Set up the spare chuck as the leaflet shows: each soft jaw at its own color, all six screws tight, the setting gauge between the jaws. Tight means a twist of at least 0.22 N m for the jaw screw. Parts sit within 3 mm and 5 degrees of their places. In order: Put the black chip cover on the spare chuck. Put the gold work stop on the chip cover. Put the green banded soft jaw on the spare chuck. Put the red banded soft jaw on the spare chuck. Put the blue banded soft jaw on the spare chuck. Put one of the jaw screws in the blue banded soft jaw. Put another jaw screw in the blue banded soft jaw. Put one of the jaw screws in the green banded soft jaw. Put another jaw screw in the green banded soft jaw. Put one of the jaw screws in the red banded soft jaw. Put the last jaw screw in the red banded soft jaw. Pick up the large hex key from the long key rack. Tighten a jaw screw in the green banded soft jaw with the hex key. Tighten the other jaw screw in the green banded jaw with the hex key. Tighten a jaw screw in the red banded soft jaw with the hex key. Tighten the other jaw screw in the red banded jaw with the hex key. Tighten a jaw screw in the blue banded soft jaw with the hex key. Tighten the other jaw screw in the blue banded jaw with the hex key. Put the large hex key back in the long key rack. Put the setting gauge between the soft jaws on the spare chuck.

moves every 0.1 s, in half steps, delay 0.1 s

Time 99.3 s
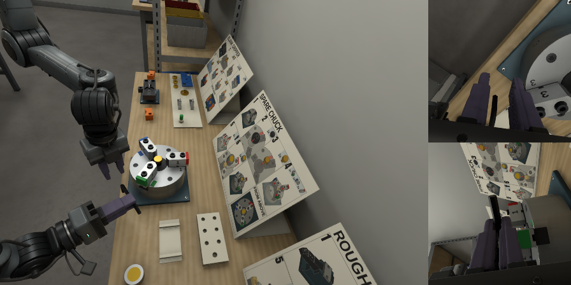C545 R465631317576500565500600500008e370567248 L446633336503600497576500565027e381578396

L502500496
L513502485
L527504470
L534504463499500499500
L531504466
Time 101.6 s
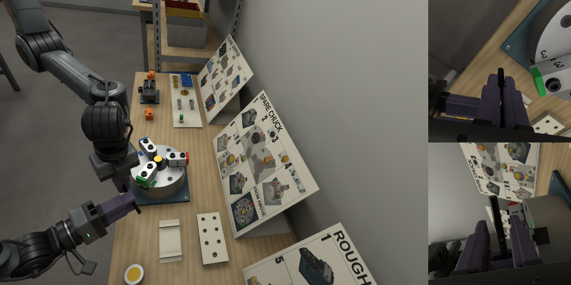C545 R464631317576500565500600500028e369566247 L455634327503600496576500565007e392577390

R466500463 L499490499
R468500450 L499472499
R486500443 L503460503500492500500
R509500438 L507458507500482500500
R516500453 L515462513501462501500
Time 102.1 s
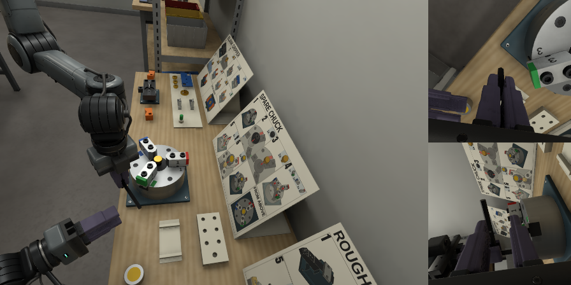C545 R459631303576500565500600500028e366561240 L455626327503600496572500570007e389577387

L519474521501434501500
R501500499 L521486527501418501500e507500507
L521492527501414501500e509502510
L523494522500414500500e512502516
L520498522501414499500
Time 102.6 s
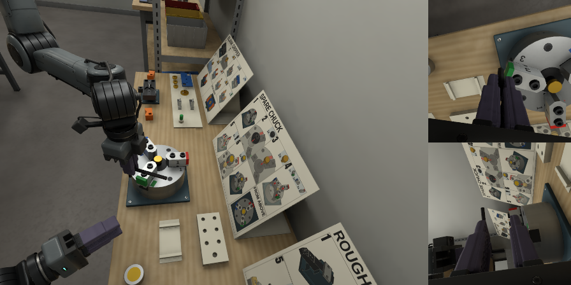C545 R461631300576500565500600500028e367561239 L462622334504600500496500600007e390577389

L521500524501414499500
L523500525501414499500
L524502527500426497500
L526506528500446497500
L519506524500468500500
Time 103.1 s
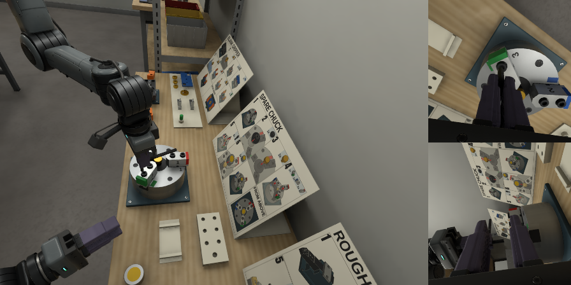C545 R460631300576500565500600500028e367561239 L468622341504600503437500578007e395577394

L508502509500488500500
hold
L500500500
hold
hold
L493508493
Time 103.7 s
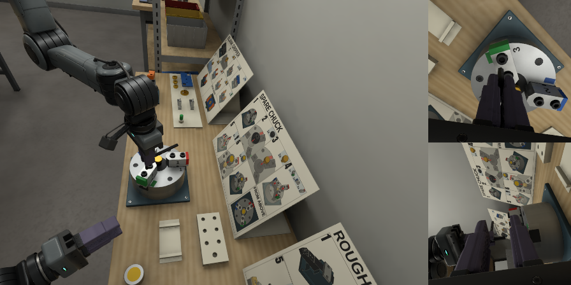C545 R461631300576500565500600500028e367561239 L469623342504600504433500574007e395577394

L486514488500498500500
L490514492
L496512498
L500510500
L500508500
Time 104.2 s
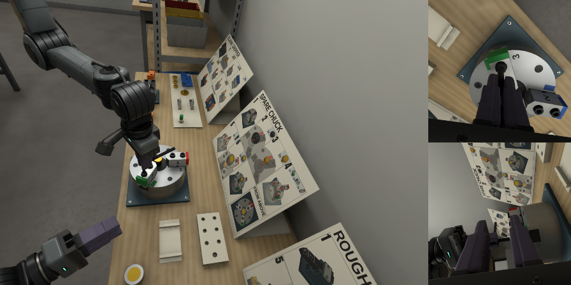C545 R461631300576500565500600500028e367561239 L467626341504600504432500574007e394577395

L500504500
hold
hold
L500504500
L500508500500500500510
L500504500
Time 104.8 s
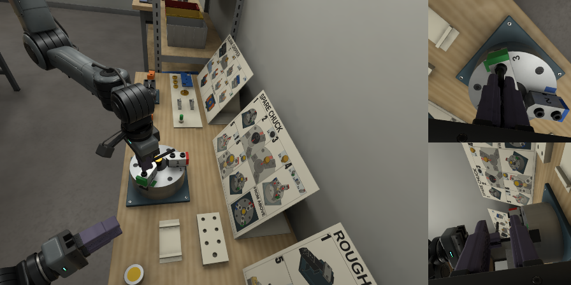C545 R461631300576500565500600500028e367561239 L467628341503600504432500574007e394577395

L500498500
hold
hold
hold
hold
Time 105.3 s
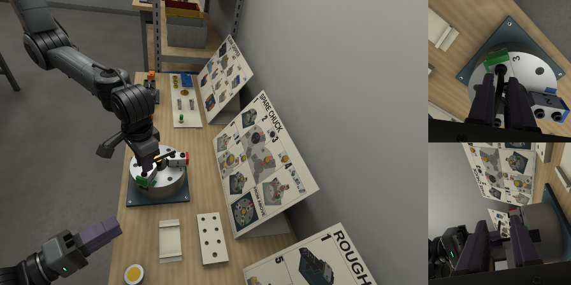C545 R461631300576500565500600500028e367561239 L467627341503600503432500574017e394577395

hold
L466502469506500497500
L436502450511500498500
L446502506511500498500
L481502571509500495500
L533502587506498497500
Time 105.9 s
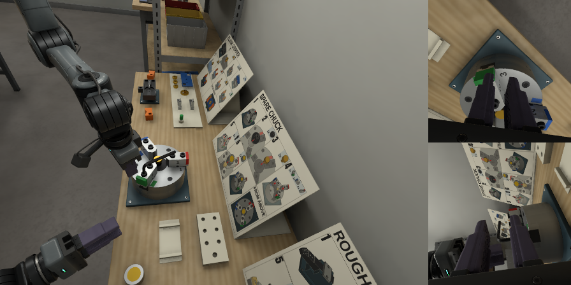C545 R460631300576500565500600500028e367561239 L457628342507599512432496574017e393578403

L575500556
L589500497500498500500
L578500449
L535498417
L485498409499498499500
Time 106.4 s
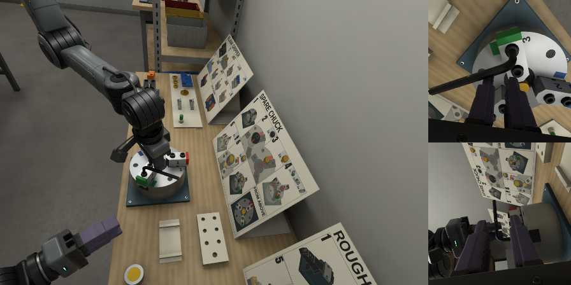C545 R461631300576500565500600500028e367561240 L475628339506599513431495572017e405575394

L434502439
L407502481
L416502538500498500500
L449502578
L507502591
